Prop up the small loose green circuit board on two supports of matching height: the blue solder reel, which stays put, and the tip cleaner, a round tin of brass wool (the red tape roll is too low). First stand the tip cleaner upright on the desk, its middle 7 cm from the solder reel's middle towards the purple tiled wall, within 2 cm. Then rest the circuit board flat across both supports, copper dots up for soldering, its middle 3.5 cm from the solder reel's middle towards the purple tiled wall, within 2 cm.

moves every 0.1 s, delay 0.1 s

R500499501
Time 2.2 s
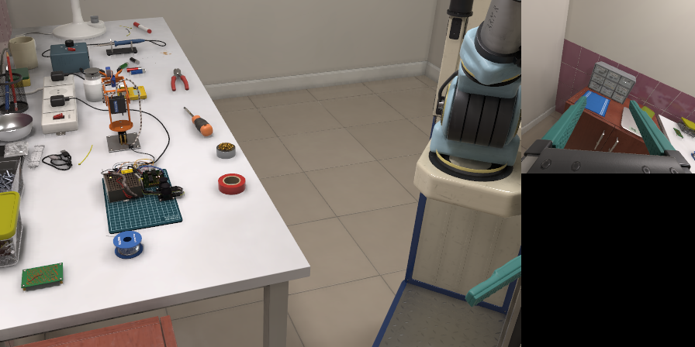C531 R556600345413519455451472583080e581518420

R495501505501501498500
R488504512503504496500e490496508
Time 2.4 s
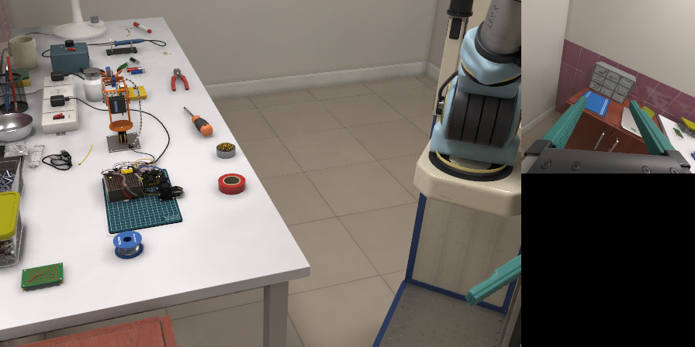C531 R556600345413520455451472583080e581518420

R479506521504506492500
R471509531506509489500
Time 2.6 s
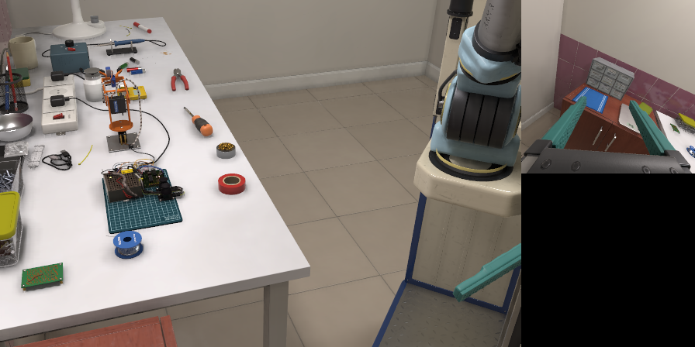C531 R553602348412524459453472584080e579517422

R468511538507510487500
R466513541506510487500
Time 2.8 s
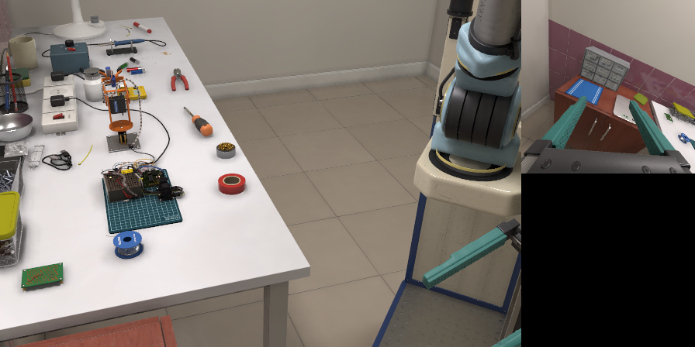C531 R546604356412534466456473586080e577514427

R466513543506510487500
R467513544506511486500
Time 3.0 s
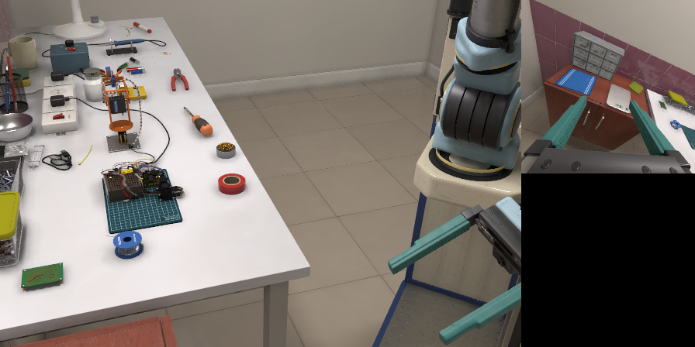C531 R539607365414544474460473588080e576511435

R468512545504511486500
R470512546503510487500
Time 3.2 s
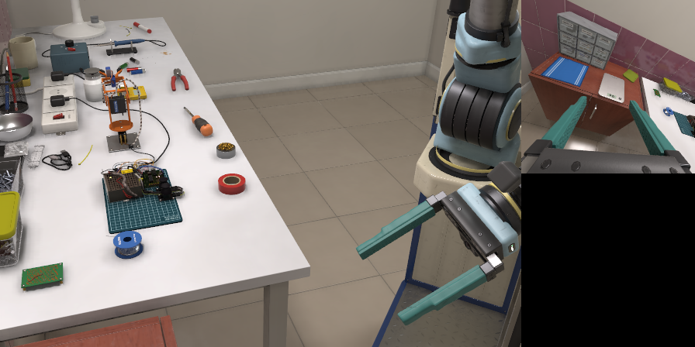C531 R530611378418556485466475590080e577507445

R471512548503510487500
R472512548503510487500
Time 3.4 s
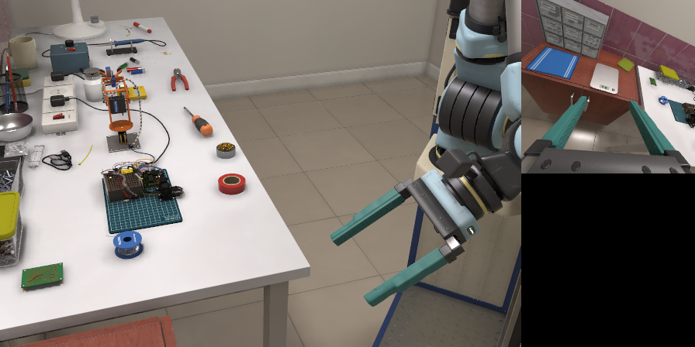C531 R526613386422562490469476592080e578506449

R473511548502509488500
R474510548501509488500
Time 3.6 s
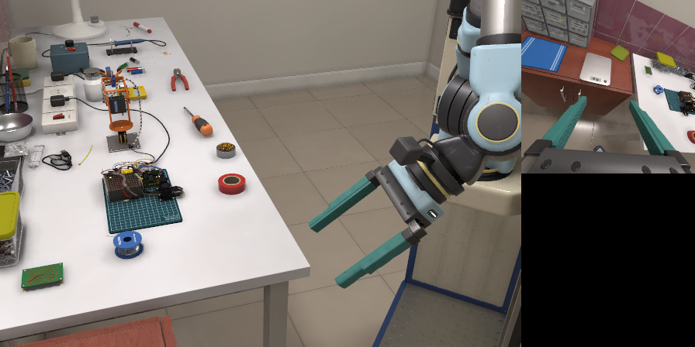C531 R520615396428569496473477594080e580504454

R476509549500509489500
R477509549500509490500
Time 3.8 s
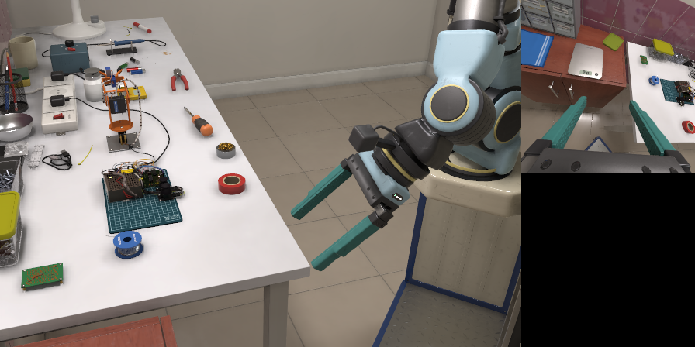C531 R515618407434575501478480595080e582503459

R477508549499509491500
R478508549499509491500
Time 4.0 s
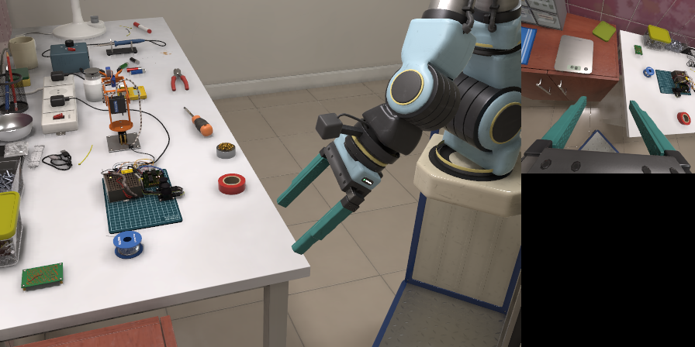C531 R509620420441581505484483597080e583502464

R479507551499509492500
R479507550498509493500
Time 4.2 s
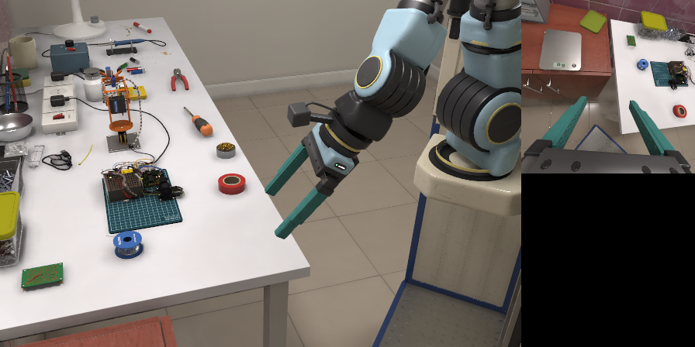C531 R504622431447584508490485598080e583502466

R480506550498508495500
R480506551498508495500
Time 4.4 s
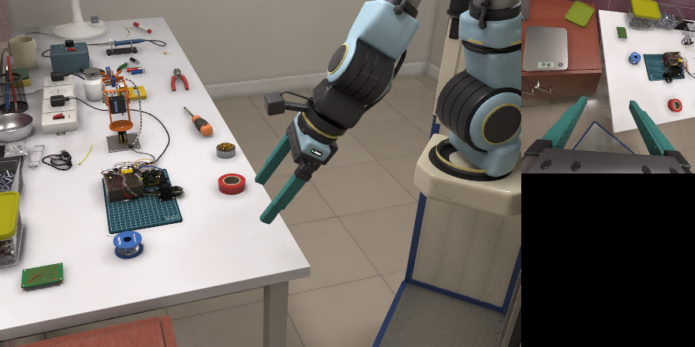C531 R501623440450586509494487599080e583502467

R481506551498508496500
R481505550498508497500
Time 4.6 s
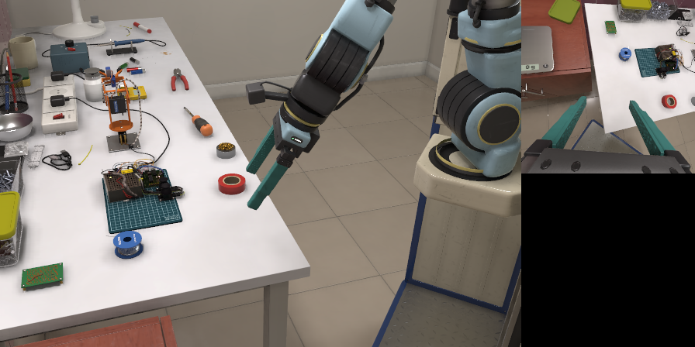C531 R496625454454588510501489599080e581502470

R482505551498508498500
R483506551498508498500
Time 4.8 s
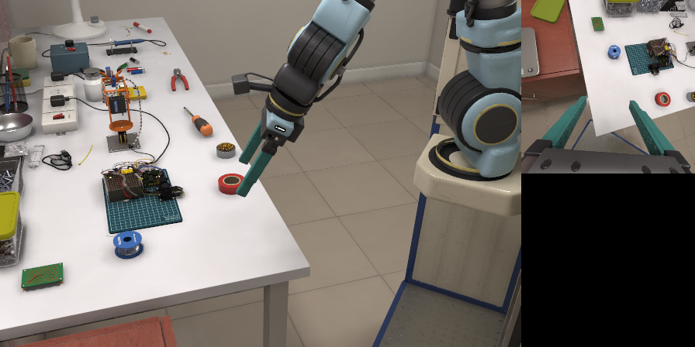C531 R493626462456589511505490599080e579502471

R484506551498508499500
R485506552498508499500
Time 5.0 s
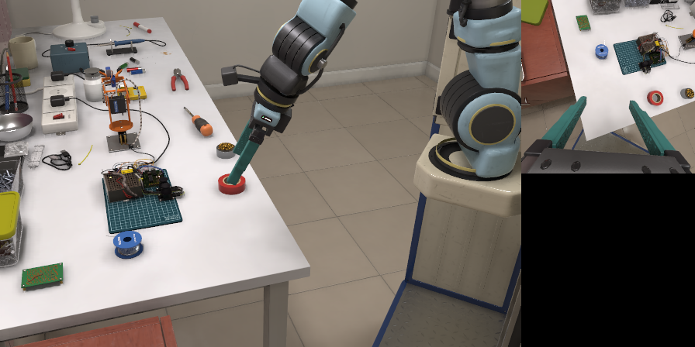C531 R489628476458590512513492599080e574503475

R486506552499507500500
R487507553499507500500
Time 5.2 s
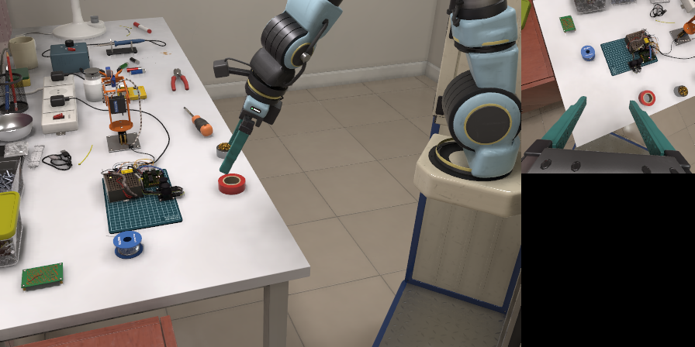C531 R487629485459590513517494598080e572503477

R488508553499507501500
R489509553499507501500
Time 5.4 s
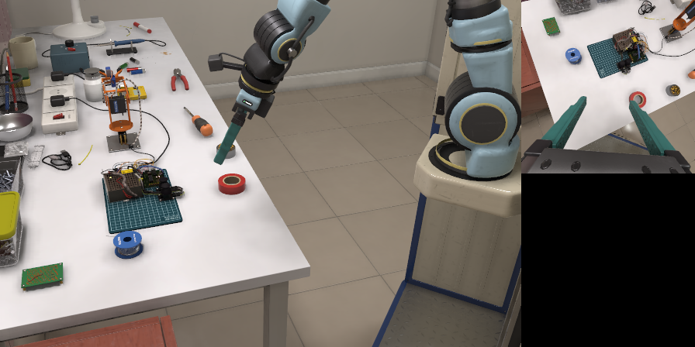C531 R484631497460590514522494597080e569505481

R491510552499507501500
R492511553499507502500
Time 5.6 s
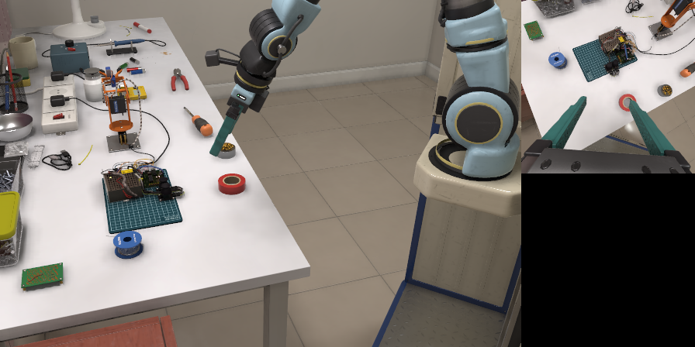C531 R482633508460590516527495596080e565506486

R494512553500507502500
R495513553500507502500
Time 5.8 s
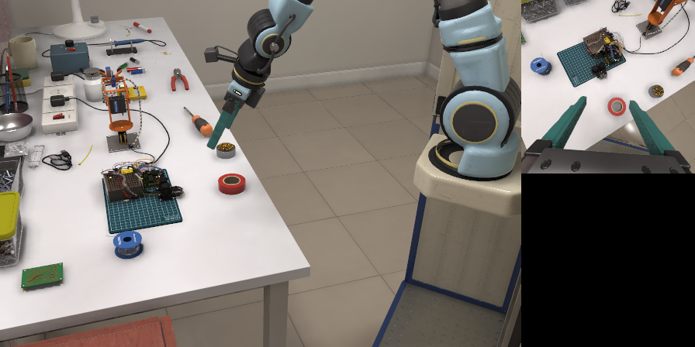C531 R481636520460590517532496595080e562508492

R497515553500506503500
R499516552500506503500
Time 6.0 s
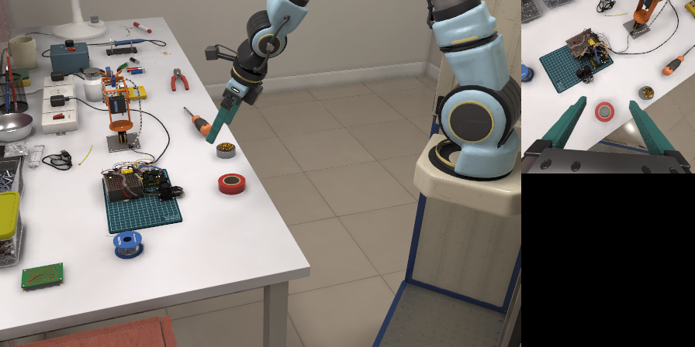C531 R480639532459589519537497593080e559511499

R500519550500506503500
R500522548500505504500
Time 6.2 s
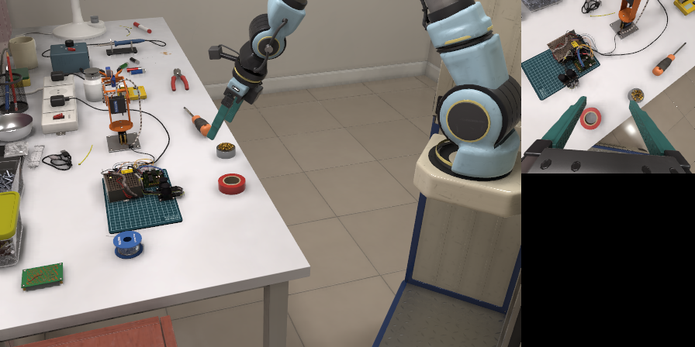C531 R480644546458588521542498591080e555516509

R501523543501504504500
R503522535501503504500
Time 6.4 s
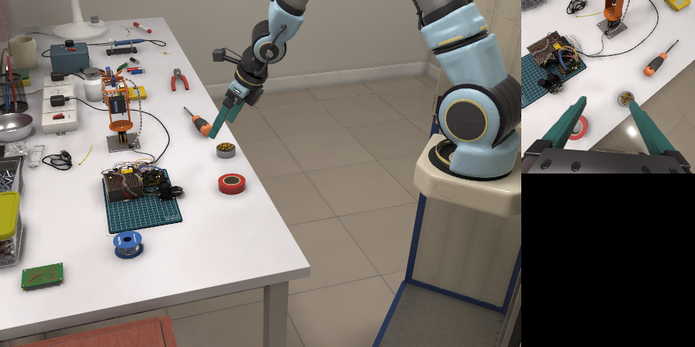C531 R481648553457587522544499590080e554518512

R502520525501502503500
R502515517501501502500
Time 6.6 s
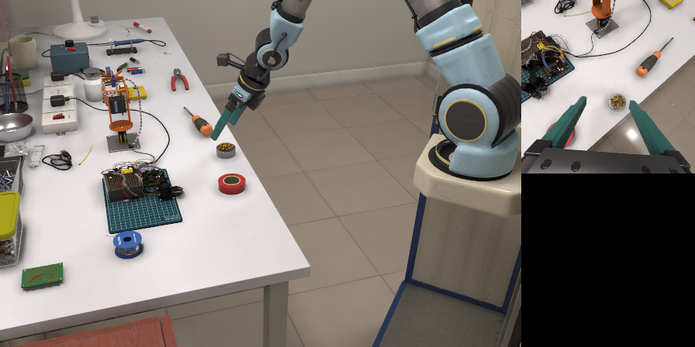C531 R481653560455586524546500589080e551522517

R500509509
R501504504500500501500
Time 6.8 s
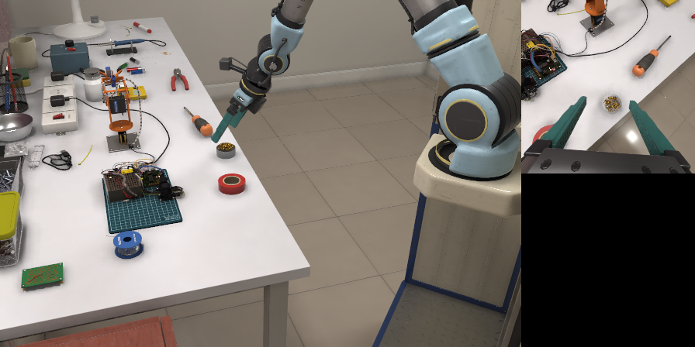C531 R482656563454585524546500589080e549525519

R500501500
hold
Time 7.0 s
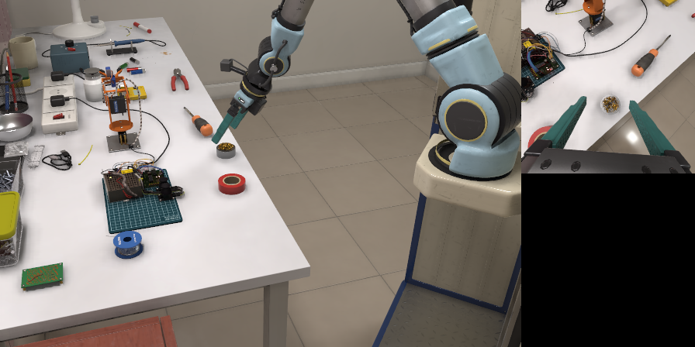C531 R482657564453585524546500589080e548526520

hold
hold
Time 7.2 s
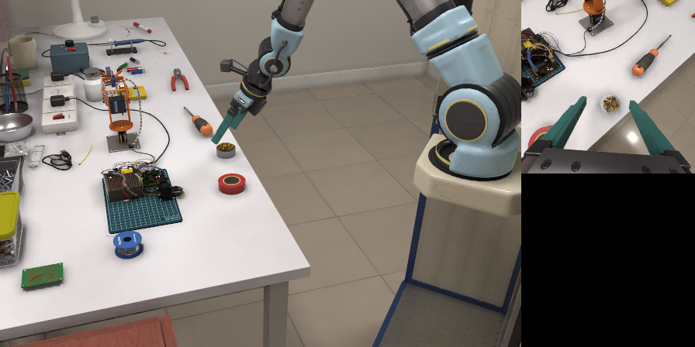C531 R482657564453585524546500589080e548526520

hold
hold
R501498500
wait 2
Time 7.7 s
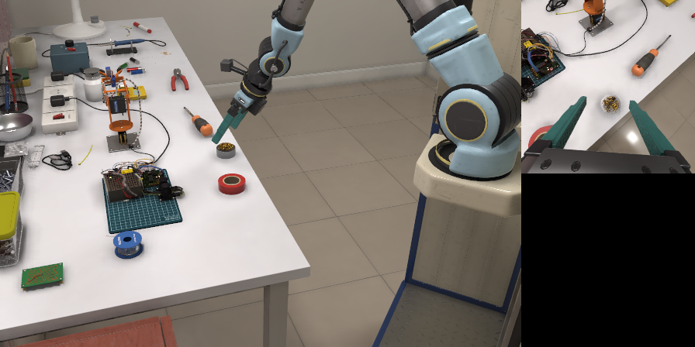C531 R482657564453585524546500589080e548526520

R500499501500501500488
R497497506
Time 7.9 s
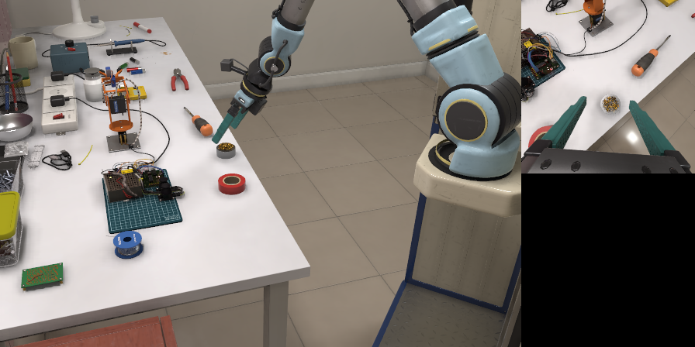C531 R482657564454585525547500588080e548526520

R493496514500502500500
R487497524500503501500
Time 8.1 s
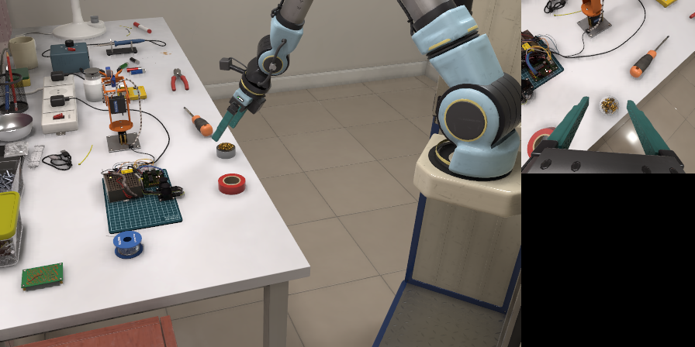C531 R481656566454585525547500588068e548526520

R483499532501503501500
R481501538501502501500
